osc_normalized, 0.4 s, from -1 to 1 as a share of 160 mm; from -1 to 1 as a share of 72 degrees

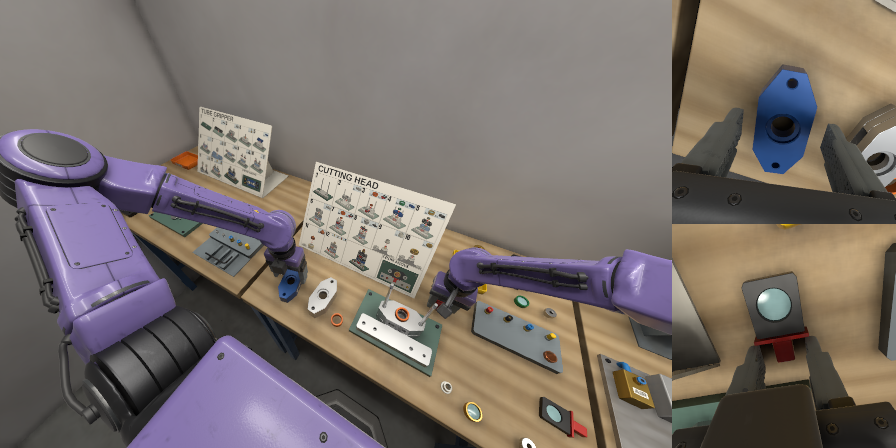R 494 -92 21, 0 0 -100, -1 -100 0, 42. L 355 328 51, 0 0 -100, 24 -97 0, 76. Base. Camera 120 39 651, 59 33 -73, 49 -87 0

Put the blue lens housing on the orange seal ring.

[0.000, 0.004, -0.011, -0.001, 0.001, 0.006, 0.96, 0.000, 0.000, 0.000, 0.000, 0.000, 0.000, -0.62, 0.000, 0.000, 0.000]
